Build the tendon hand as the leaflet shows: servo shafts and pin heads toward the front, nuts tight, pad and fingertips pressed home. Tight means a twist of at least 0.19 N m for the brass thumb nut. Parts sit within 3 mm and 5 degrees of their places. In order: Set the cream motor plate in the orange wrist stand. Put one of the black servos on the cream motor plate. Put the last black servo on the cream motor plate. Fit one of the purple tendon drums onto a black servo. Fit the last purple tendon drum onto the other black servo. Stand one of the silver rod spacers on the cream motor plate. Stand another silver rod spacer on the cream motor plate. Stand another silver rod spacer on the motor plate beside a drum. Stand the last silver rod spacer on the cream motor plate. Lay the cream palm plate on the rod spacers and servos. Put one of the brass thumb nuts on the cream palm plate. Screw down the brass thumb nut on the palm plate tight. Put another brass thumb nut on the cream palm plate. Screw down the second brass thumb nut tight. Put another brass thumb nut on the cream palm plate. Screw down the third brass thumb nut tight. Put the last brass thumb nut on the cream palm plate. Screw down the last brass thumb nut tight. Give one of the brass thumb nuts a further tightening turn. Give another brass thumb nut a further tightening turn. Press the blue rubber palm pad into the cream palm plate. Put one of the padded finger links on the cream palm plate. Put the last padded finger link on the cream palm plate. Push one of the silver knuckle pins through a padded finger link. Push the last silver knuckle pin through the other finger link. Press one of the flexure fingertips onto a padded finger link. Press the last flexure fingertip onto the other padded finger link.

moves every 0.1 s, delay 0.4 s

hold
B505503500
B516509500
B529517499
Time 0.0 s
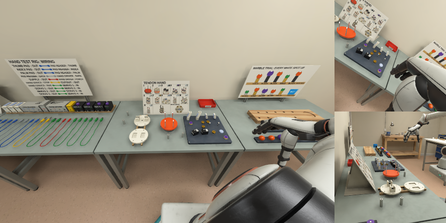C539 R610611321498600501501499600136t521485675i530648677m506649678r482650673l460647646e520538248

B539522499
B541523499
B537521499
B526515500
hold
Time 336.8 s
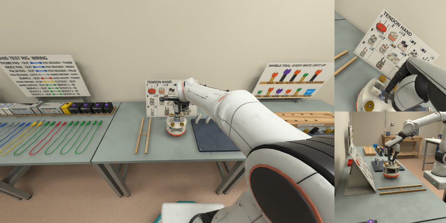C539 R514624389498600500498500600000t522555675i523575677m509561604r486557592l470556583e535537258

R501494499
R501493499
hold
hold
hold
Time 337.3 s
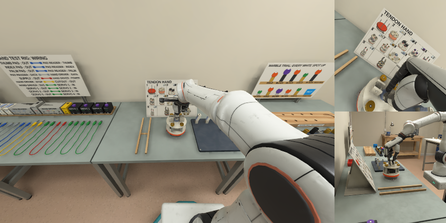C539 R514625389498600500498500600000t522554676i523578678m509561606r486557594l470555585e535537258

R502489500500493500500t500494500i499506500
R504480501500485500500t500489500i499512500
R510481504500482500500t500487500i499513500
R516488507500481501500
R519491508500480501500
R522494509500479501500i499502500
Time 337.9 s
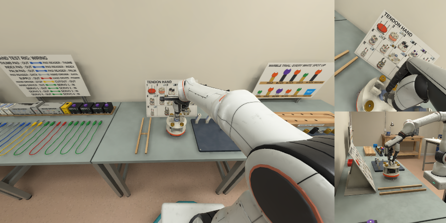C539 R515621389498600500490500600000t522551676i523581678m509562606r486557594l470555585e535536257

R525500509500478501500
R527504510500477501500
R528505511500475501500
R530507512500472501500
R533510513499470501500
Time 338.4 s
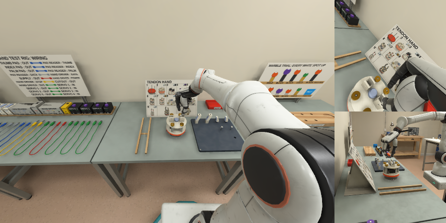C539 R523615392499600499458500591015t522540676i522592678m509562606r486557594l470555585e536537263

R537513514499468500500
R538515515499467500500
R537514514499468500500
R533512513498470500500
R528510511498474500500
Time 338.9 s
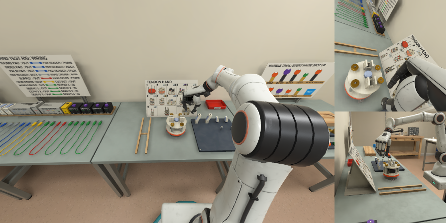C539 R538619399498600499419499559016t522540676i521593678m509562606r486557594l470555585e543542284

R519508507498483499500
hold
R501500499499499499500
hold
R500500499
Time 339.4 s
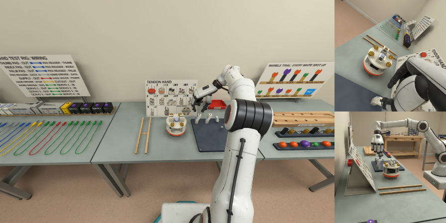C539 R558626407498600499400498501016t522540676i521593678m509562606r486557594l470555585e556563314

R499506498
R499516497
R499521498500499499500
R500520499
R501513499500500500500
